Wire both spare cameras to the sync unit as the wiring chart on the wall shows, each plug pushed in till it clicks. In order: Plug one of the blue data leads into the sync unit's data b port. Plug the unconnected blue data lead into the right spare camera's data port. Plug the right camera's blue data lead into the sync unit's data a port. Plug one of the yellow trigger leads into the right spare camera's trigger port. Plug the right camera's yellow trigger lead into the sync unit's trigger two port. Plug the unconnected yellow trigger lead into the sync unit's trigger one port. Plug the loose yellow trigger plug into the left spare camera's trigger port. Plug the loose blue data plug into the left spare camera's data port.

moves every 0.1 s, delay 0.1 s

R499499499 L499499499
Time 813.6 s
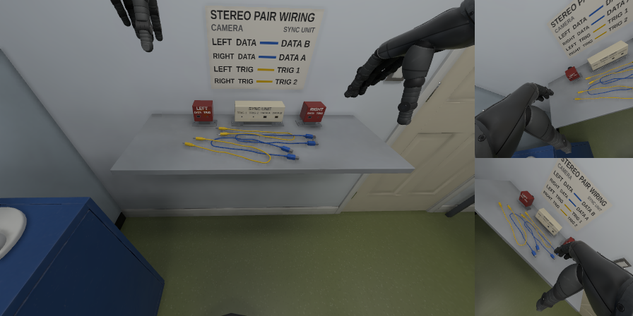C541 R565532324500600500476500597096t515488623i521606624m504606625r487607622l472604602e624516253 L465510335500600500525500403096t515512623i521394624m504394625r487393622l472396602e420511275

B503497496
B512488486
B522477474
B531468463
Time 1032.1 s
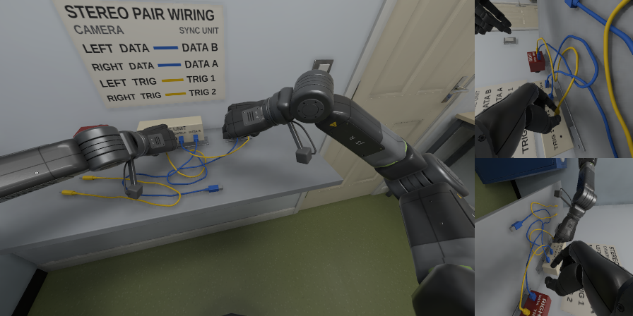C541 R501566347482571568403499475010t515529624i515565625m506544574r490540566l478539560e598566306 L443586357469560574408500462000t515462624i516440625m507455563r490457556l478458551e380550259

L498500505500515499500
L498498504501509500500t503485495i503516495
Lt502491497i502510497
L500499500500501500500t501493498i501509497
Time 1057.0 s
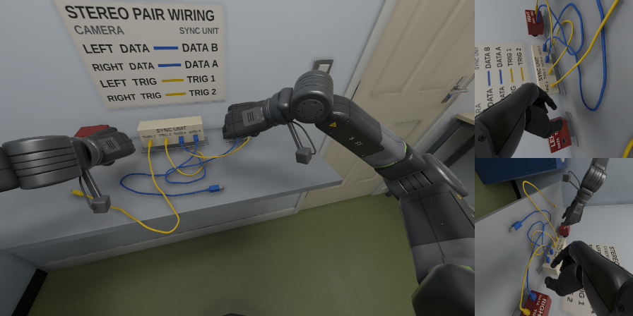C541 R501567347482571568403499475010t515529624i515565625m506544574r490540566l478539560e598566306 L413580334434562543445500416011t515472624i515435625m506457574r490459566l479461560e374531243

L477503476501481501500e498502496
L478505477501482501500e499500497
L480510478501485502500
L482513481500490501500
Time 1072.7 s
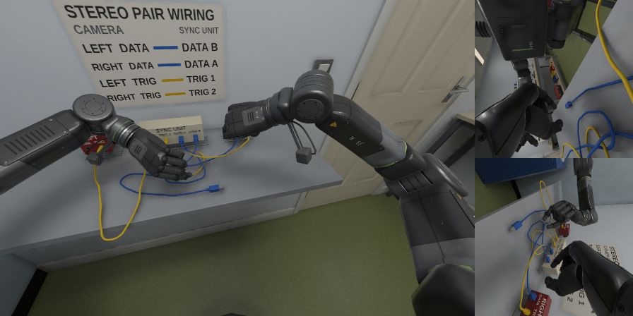C541 R501567347482571568403499475010t515529624i515565625m506544574r490540566l478539560e598566306 L473583326569565532458501591013t515473624i515433626m506456574r490459566l479461560e390558270

L529517492e514509512
L522517493500502499500
L514513495
L507507497
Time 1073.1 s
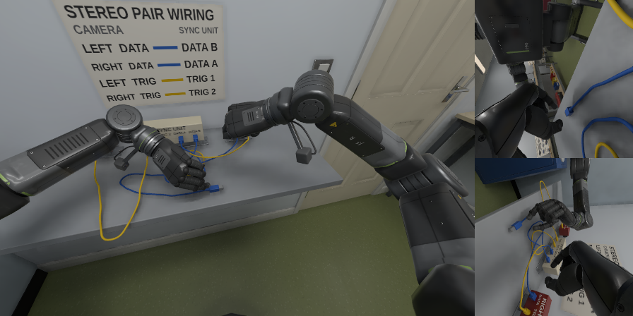C541 R501566347482571568403499475010t515529624i515565625m506544574r490540566l478539560e598566306 L481589324571564529461501592013t515473624i515433626m506456574r490459566l479461560e394562273

hold
hold
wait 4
L498499499
hold
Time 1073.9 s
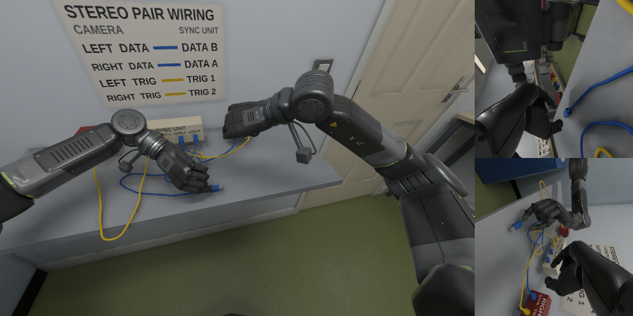C541 R501567347482571568403499475010t515529624i515565625m506544574r490540566l478539560e598566306 L481590324571564529461501592013t515473624i515433626m506456574r490459566l479461560e394562273

hold
hold
L502503499
L505508499501500500500
L507512500
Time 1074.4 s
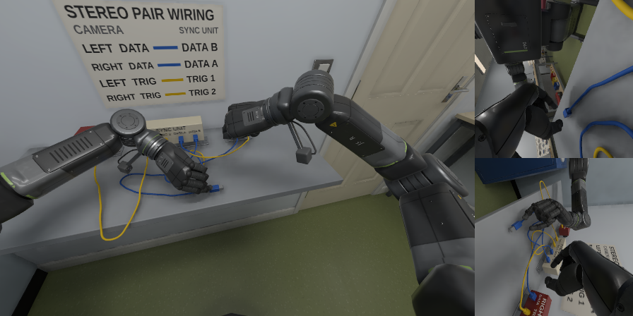C541 R501567347482571568403499475010t515529624i515565625m506544574r490540566l478539560e598566306 L481590324571564529461501592013t515473624i515433626m506456574r490459566l479461560e394563274

L507513501
L505512500
L503510499500499500500
L501508499
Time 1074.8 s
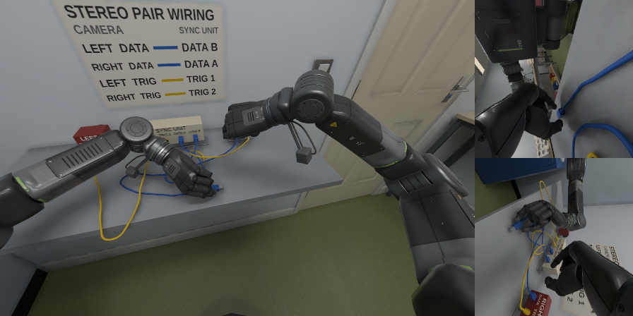C541 R501567347482571568403499475010t515529624i515565625m506544574r490540566l478539560e598566306 L484596325571564530461501592013t515473624i515433626m506456574r490459566l479461560e395566274

L500506499
Le500499500
Lt500500501
Lt501500501
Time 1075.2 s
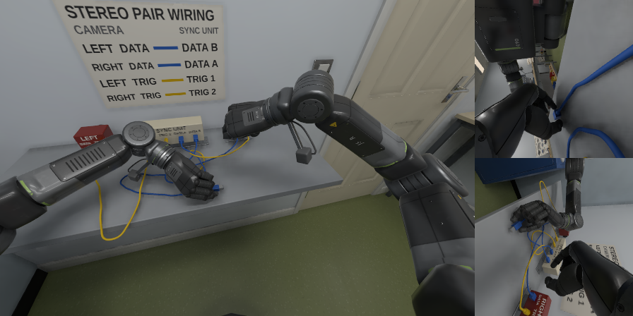C541 R501566347482571568403499475010t515529624i515565625m506544574r490540566l478539560e598566306 L484597325571564530460501592013t514473624i515433625m506456574r490459566l479461560e395566274

hold
hold
L500503499t501494500i501505500
hold
Lt501494500i501506500
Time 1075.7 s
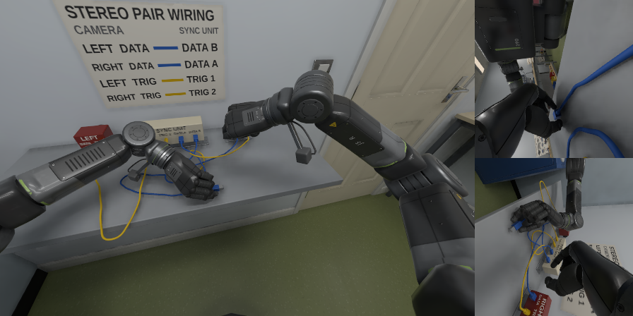C541 R501567347482571568403499475010t515529624i515565625m506544574r490540566l478539560e598566306 L484597325571564530460501592008t514468625i515434626m506456574r490459566l479461560e395566274

L499504499500500501500t501494500i501507500
Lt501495500i501508500
L500504500t501494499i502509499
L500503500t501494498i502511497
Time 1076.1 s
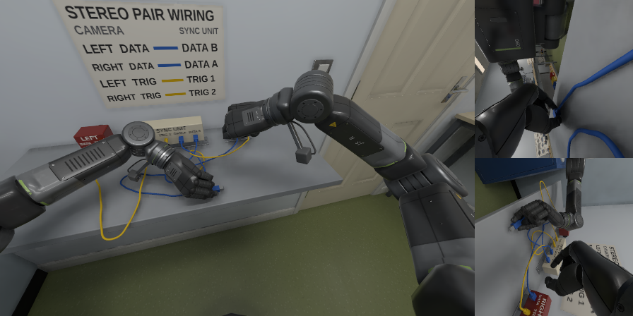C541 R501567347482571568403499475010t515529624i515565625m506544574r490540566l478539560e598566306 L484597325571564530460501592004t515465625i515436627m506456574r490459566l479461560e395566274

L500501501t502484494i504521492m500500498r500500498l500499498
L499497501t503474489i506531486m500500497r500500497l501500497
L497492501t503471487i506533485m500500497l501500497
L496486498i506531485m500500497r500500497l501500497
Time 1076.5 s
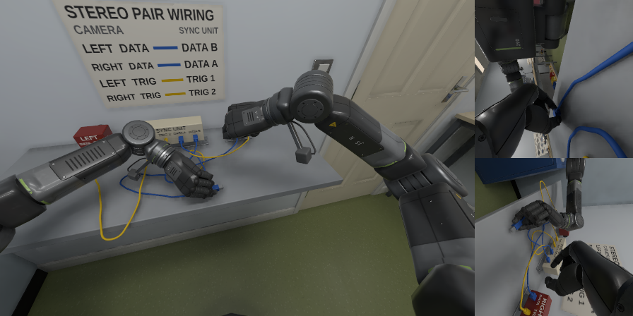C541 R501567347482571568403499475010t515529624i515565625m506544574r490540566l478539560e598566306 L483595325570564530460501592001t515464624i516439626m506456571r490459563l479461557e395566274

L496481496t503478491i504524490m500500497r500500497
L496483496t502486495i502516495m500500497l500500498
Lm500500497r500500497l500500498
L499497499m500500497l500500498
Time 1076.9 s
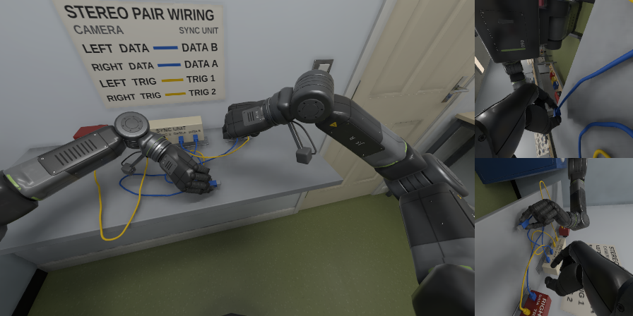C541 R501566347482571568403499475010t515529624i515565625m506544574r490540566l478539560e598566306 L482591325570564530460500592002t515464624i516438626m507456568r490460560l479461554e394564274

Lm500500497r500499497l500499498
hold
L499499499m500500497l500499499
L498497501500497500500r499499499l500499499e498495499
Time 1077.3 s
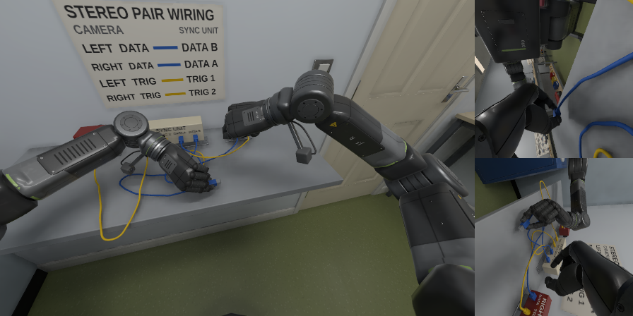C541 R501567347482571568403499475010t515529624i515565625m506544574r490540566l478539560e598566306 L482591325570564530460501592002t515464624i515438626m507456565r490459557l479460552e394564274

L496494504500493500500
L493490507499488499500
L490487509499484499500m500499499r500499499l500499499
L487486511499481498500
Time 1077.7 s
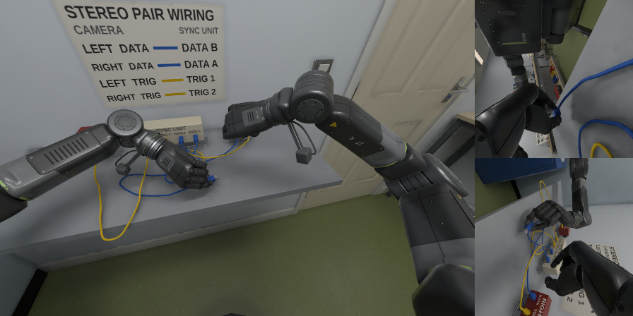C541 R501567347482571568403499475010t515529624i515565625m506544574r490540566l478539560e598566306 L479587328564564541445502583002t515464624i515438626m507455563r490458556l478458551e391562271

L486485511499479498500
L486486512499479498500e485489486
L488485513499480499500
L489486514499480499500
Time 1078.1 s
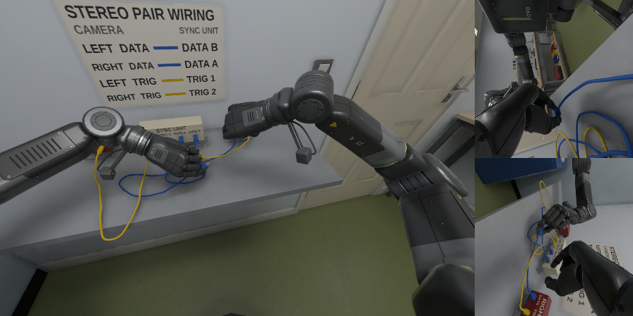C541 R501567347482571568403499475010t515529624i515565625m506544574r490540566l478539560e598566306 L474582334554564555426505567003t515464624i515438626m507455562r490457556l478458551e385558266

L488486513499480499500
L485487511499480499500
L482488509499479499500
L479491506500479499500e488482483
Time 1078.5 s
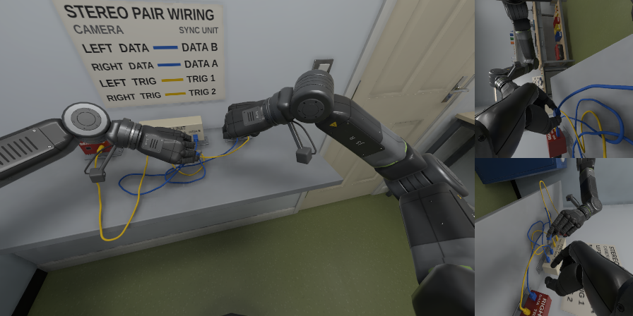C541 R501566347482571568403499475010t515529624i515565625m506544574r490540566l478539560e598566306 L467577339535565568409507541003t515464624i515438626m507455562r490457556l478458551e381553261

L476492503500479500500
L473494501500480500500
L472495501500480500500t502484495i503518494
L471496502501480500500t502486495i503516494
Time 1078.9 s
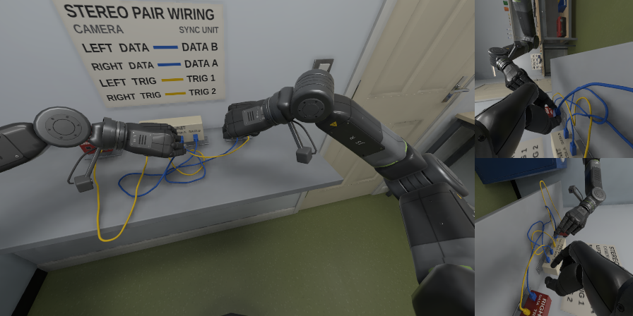C541 R501566347482571568403499475010t515529624i515565625m506544574r490540566l478539560e598566306 L455575341515565575401507514003t515464624i515439626m507455562r490457556l478458551e376545252

L471495502501480500500t502484495i503518494
L470496502500479500500t502486495i503516494e495476480
L469496501500479500500t502483494i503519493e497475482
L469495501500479500500t502480492i503522492e499478485
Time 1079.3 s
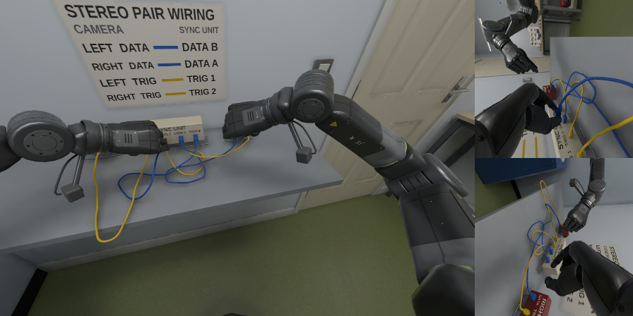C541 R501566347482571568403499475010t515529624i515565625m506544574r490540566l478539560e598566306 L443574342494564577401507486003t515464624i515439626m507455562r490457556l478458551e373537245

L470494502500480500500t502477490i504524490
L470494503500480500500t503474489i505527488
L469495501500480500500t502477490i505525489
L466498500500484500500t501485495i503517494r500499499
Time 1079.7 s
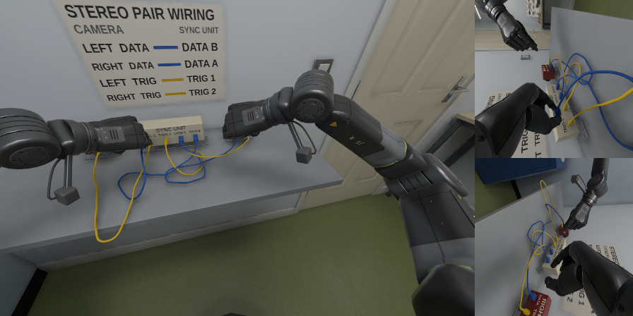C541 R501566347482571568403499475010t515529624i515565625m506544574r490540566l478539560e598566306 L431573343476564573407507464002t515464624i515439626m507455562r490457556l478458551e372534240

L462501498500489500500t501487496i503516495
L456508496
L452512495t501486495e490510475
L450514495500501500500e491510475
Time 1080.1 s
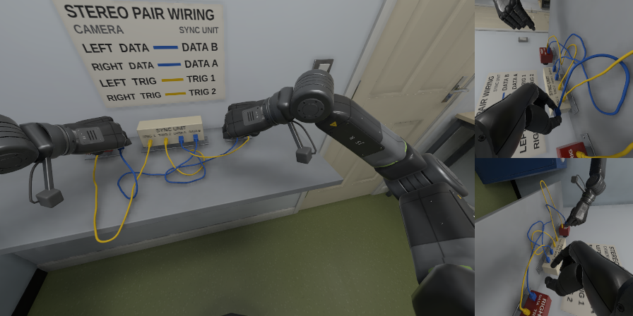C541 R501566347482571568403499475010t515529624i515565625m506544574r490540566l478539560e598566306 L415576342470564570411507455003t515465624i516439626m507455562r490457555l478458551e369538232

L450513495500502500500
L452513495500503500500
L455512496
L464511500500503501500
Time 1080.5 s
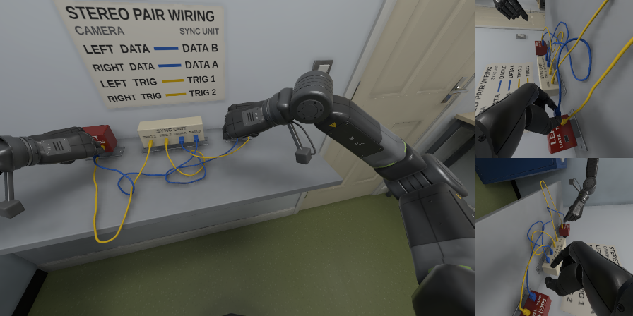C541 R501567347482571568403500475010t515529624i515565625m506544574r490540566l478539560e598566306 L394582341472564571410507458003t515464624i516439626m507455562r490457555l478458551e366544224

L474512504500505501500
L484511508500506501500
L490509510500505500500
L495505508500504500500
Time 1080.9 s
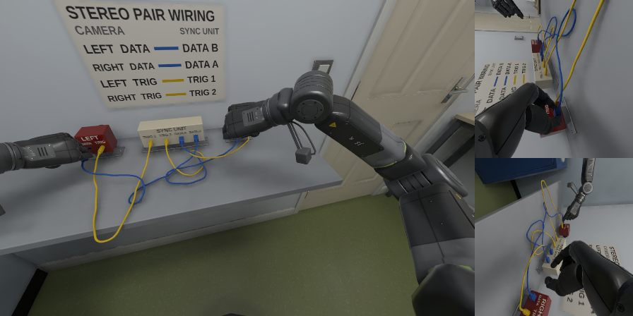C541 R501567347482571568403500475010t515529624i515565625m506544574r490540566l478539560e598566306 L387586343476565573407507464003t515464624i516439626m507455562r490457555l478458551e366549226

L498502505
L500500502
L501499500501501500500
hold
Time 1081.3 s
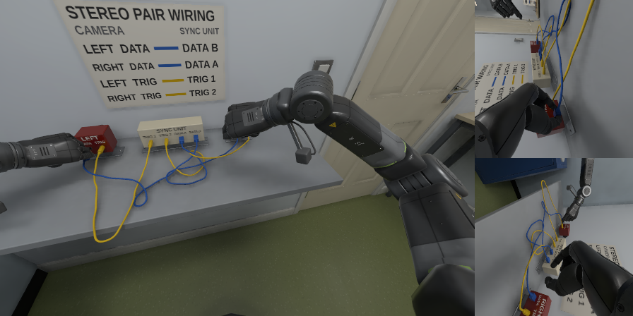C541 R501567347482571568403500475010t515529624i515565625m506544574r490540566l478539560e598566306 L387587345479564574406507466003t515464624i516439626m507455562r490457555l478458551e366550227

hold
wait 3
L502498499
hold
hold
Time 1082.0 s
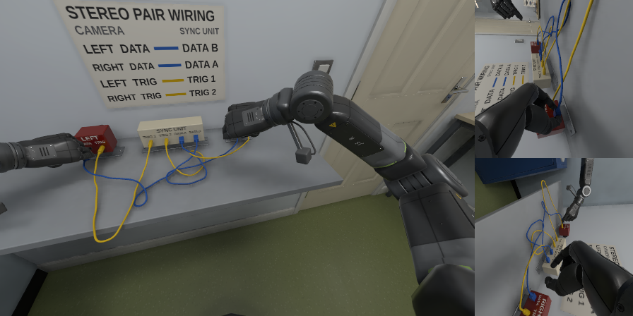C541 R501567347482571568403500475010t515529624i515565625m506544574r490540566l478539560e598566306 L387587345479564574406507466003t515464624i516439626m507455562r490457555l478458551e366550227

hold
hold
hold
hold
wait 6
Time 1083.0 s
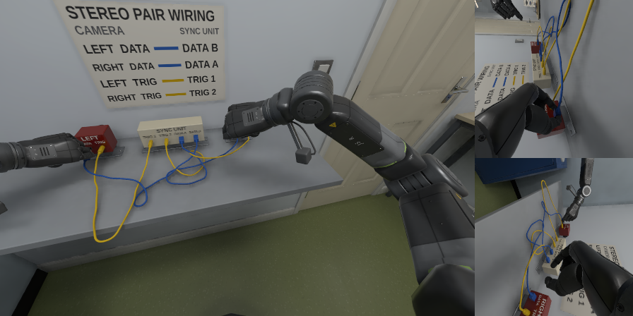C541 R501567347482571568403500475010t515529624i515565625m506544574r490540566l478539560e598566306 L387587345479564574406508466003t515464624i516439626m507455562r490457555l478458551e366550227

L497497502499503502500
L494496504498506502500
L495496504
hold
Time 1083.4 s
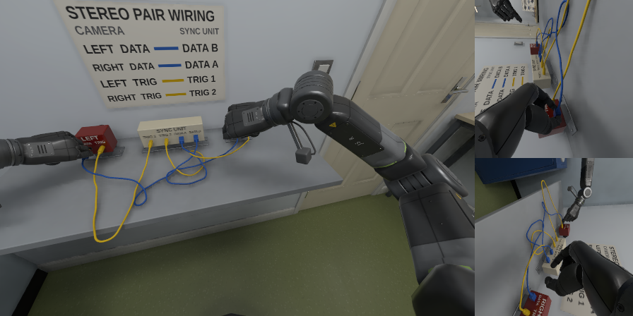C541 R501567347482571568403500475010t515529624i515565625m506544574r490540566l478539560e598566306 L385586346482565574404505471003t515464624i516439626m507455562r490457555l478458551e366551229

hold
hold
hold
hold
hold
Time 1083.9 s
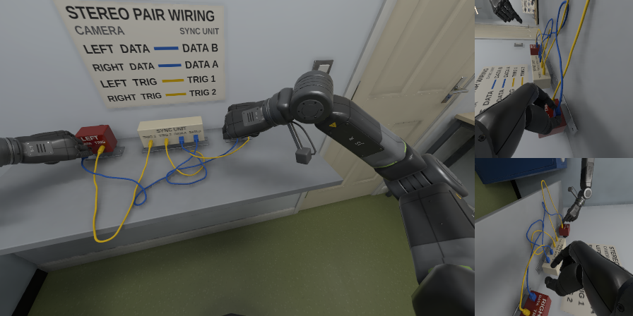C541 R501567347482571568403500475010t515529624i515565625m506544574r490540566l478539560e598566306 L385586346481565574404505471003t515464624i516439626m507455562r490457555l478458551e366551230

hold
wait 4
Lt502486495
hold
hold
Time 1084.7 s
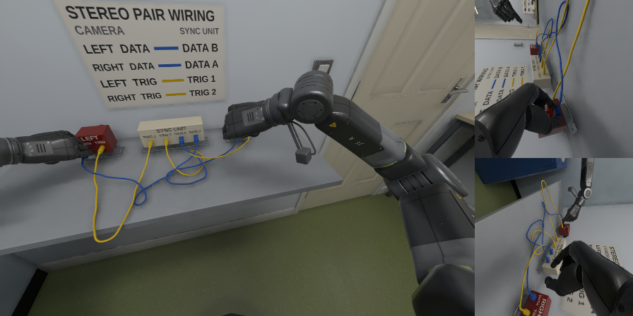C541 R501567347482571568403500475010t515529624i515565625m506544574r490540566l478539560e598566306 L385586346481565574404505471003t516464624i516439626m507455562r490457555l478458551e366551230

hold
hold
hold
hold
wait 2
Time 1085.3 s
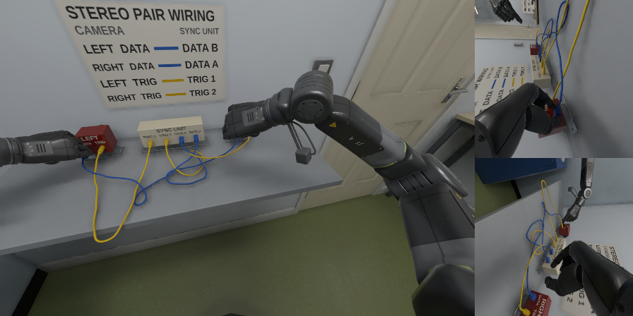C541 R501567347482571568403500475010t515529624i515565625m506544574r490540566l478539560e598566306 L385586346481565574404505471003t516464624i516439626m507455562r490457555l478458551e366551230

hold
hold
hold
hold
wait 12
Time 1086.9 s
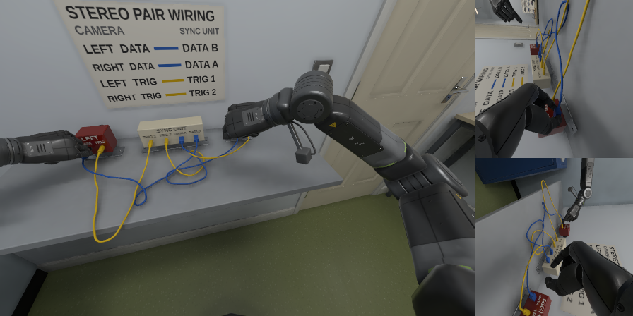C541 R501567347482571568403500475010t515529624i515565625m506544574r490540566l478539560e598566306 L385586346481565574404505471003t516464624i516439626m507455562r490457555l478458551e366551230

hold
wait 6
L502498499500504501500
L503497499500508501500
hold
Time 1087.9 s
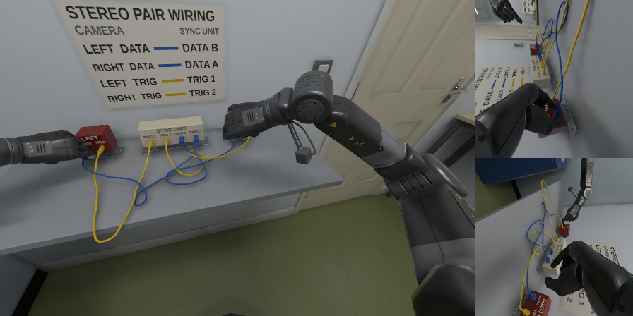C541 R501567347482571568403500475010t515529624i515565625m506544574r490540566l478539560e598566306 L386586346484565574403505476003t516464624i516439626m507455562r490457555l478458551e366551230

L502498500500503500500
hold
hold
hold
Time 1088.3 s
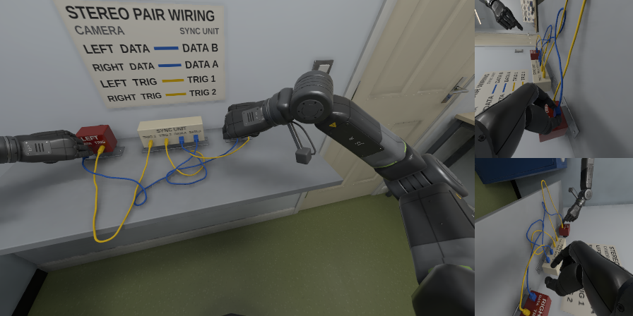C541 R501567347482571568403500475010t515529624i515565625m506544574r490540566l478539560e598566306 L386586347486565575403505478003t516464624i516439626m507455562r490457555l478458551e367551231

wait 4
L500499499500501501500
L499499500500502501500
L499499501500502501500
L499499502
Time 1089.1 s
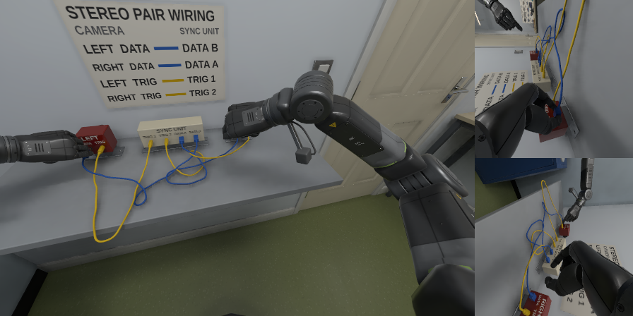C541 R501567347482571568403500475010t515529624i515565625m506544574r490540566l478539560e598566306 L385586347487565575402504480003t516464624i516439626m507455562r490457555l478458551e367552232

L500500502
L500500502
L500499502t500487496
L499498502
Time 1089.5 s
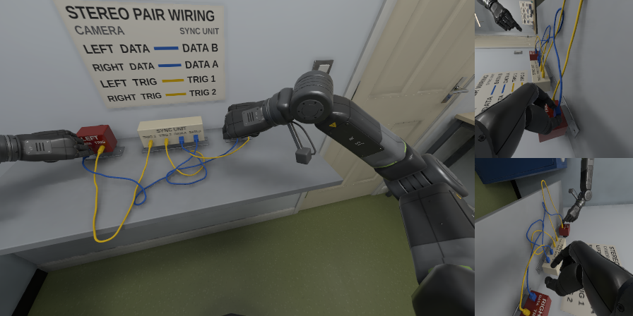C541 R501567347482571568403500475010t515529624i515565625m506544574r490540566l478539560e598566306 L385586348487565575402504480002t516464624i516439626m507455562r490457555l478458551e367552233

L499499503e501498504
L499499504t501483495i503519493e501498504
Lt501480493i503522491e501499503
Lt501478491i503525489
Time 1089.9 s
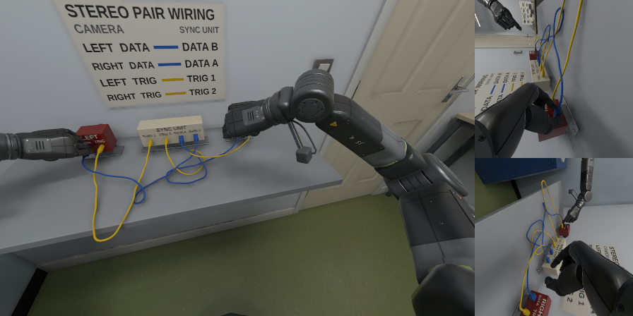C541 R501566347482571568403500475010t515529624i515565625m506544574r490540566l478539560e598566306 L385585349487565575402504480002t516464624i517439626m507455562r490457555l478458551e367550234

Lt502475489i505527488
Lt502472488i504529486
Lt501471487i502531485
Li506530486
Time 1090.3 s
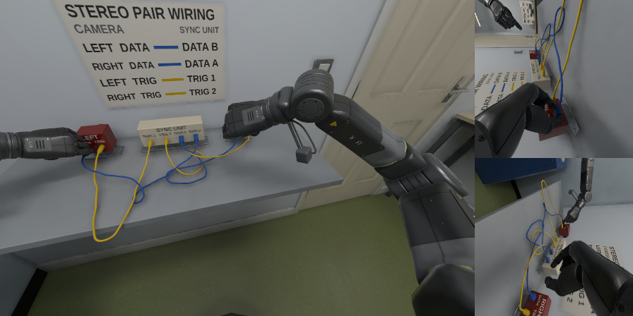C541 R501566347482571568403500475010t515529624i515565625m506544574r490540566l478539560e598566306 L385586349487565575402504480002t516464624i515440626m507455562r490457555l478458551e367551234

Lt503467484i507533483
L500498500t503466483i507534482
L500498501
L499498503
L499498504
L499497505
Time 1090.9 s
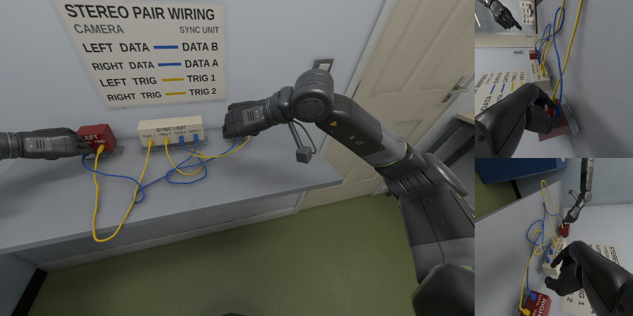C541 R501566347482571568403500475010t515529624i515565625m506544574r490540566l478539560e598566306 L385586349488565575402504481001t516464624i516440626m507455562r490457555l478458551e368551235

L498497506
L498498507
L498498508
L497498509
